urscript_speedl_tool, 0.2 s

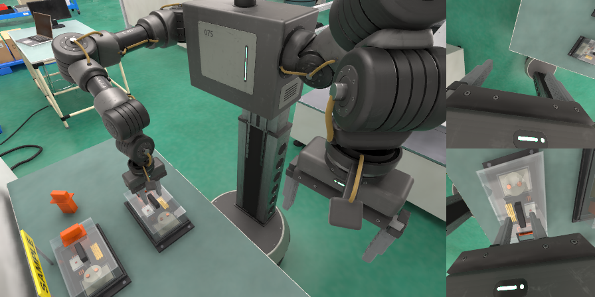R -233 611 487, 0 100 0, -75 0 -66, 36. L 141 313 196, 0 100 0, -74 0 68, 110. Base. Camera 719, -1 65 76, 100 2 0

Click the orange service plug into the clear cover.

speedl(in_tool([-0.009, 0.012, -0.069, 0.00, 0.00, 0.00]), a=5) # right
rq_move(170) # right
speedl(in_tool([0.000, 0.000, 0.000, 0.00, 0.00, 0.00]), a=5) # left
rq_move(0) # left
set_base([0.000, 0.000, 0.00])
